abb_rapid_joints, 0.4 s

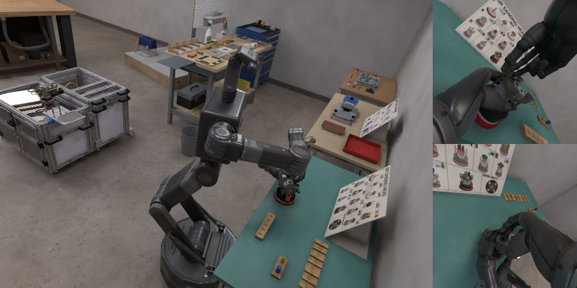R joints 84 -7 -98 83 -111 115 -27, 409 49 948, 0 0 -100, 42 -91 0, 28, tips 15 25 124, 24 68 125, 6 68 125, -10 40 66, -22 39 60. L joints -10 21 -24 108 92 -16 9, 380 19 896, 16 -98 -8, -99 -16 0, 58, tips 19 -15 128, 26 -90 128, 3 -87 131, -13 -118 118, -31 -109 99. Torso joints 347. Base. Camera 105 -1127 1840, -9 82 -56, 97 21 14
T_ROB_R: MoveAbsJ [84.2,-7.1,-98.2,82.6,-111.4,115.5,-26.7], vmax, fine, tool0;
T_ROB_R: g_MoveTo 27.7;
T_ROB_R: Set_thumb [14.9,25.4,124.3];
T_ROB_R: Set_index [23.7,67.9,125.4];
T_ROB_R: Set_middle [6.2,68.3,125.4];
T_ROB_R: Set_ring [-9.7,40.3,65.9];
T_ROB_R: Set_little [-21.9,38.9,59.7];
T_ROB_L: MoveAbsJ [-9.5,21.1,-24.3,107.8,92.4,-15.6,8.6], vmax, fine, tool0;
T_ROB_L: g_MoveTo 58.3;
T_ROB_L: Set_thumb [19.1,-15.0,127.9];
T_ROB_L: Set_index [25.9,-90.0,128.0];
T_ROB_L: Set_middle [2.7,-86.6,130.6];
T_ROB_L: Set_ring [-13.4,-118.3,117.6];
T_ROB_L: Set_little [-30.7,-108.8,99.4];
Set_torso [346.5];
Set_base [0.0,0.0,0.0];

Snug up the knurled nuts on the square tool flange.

T_ROB_R: MoveAbsJ [92.3,-2.7,-98.5,92.4,-109.4,112.3,-35.2], vmax, fine, tool0;
T_ROB_R: g_MoveTo 31.3;
T_ROB_R: Set_thumb [15.0,24.4,124.3];
T_ROB_R: Set_index [23.7,69.8,125.4];
T_ROB_R: Set_middle [6.2,70.3,125.3];
T_ROB_R: Set_ring [-9.8,40.1,66.6];
T_ROB_R: Set_little [-21.1,39.5,59.8];
T_ROB_L: MoveAbsJ [-9.5,21.1,-24.3,107.8,92.1,-15.4,8.5], vmax, fine, tool0;
T_ROB_L: g_MoveTo 43.3;
T_ROB_L: Set_thumb [19.6,-49.2,122.6];
T_ROB_L: Set_index [25.5,-75.7,129.1];
T_ROB_L: Set_middle [3.3,-70.8,128.4];
T_ROB_L: Set_ring [-13.5,-118.5,117.5];
T_ROB_L: Set_little [-31.1,-110.0,98.4];
Set_base [0.1,0.0,0.0];
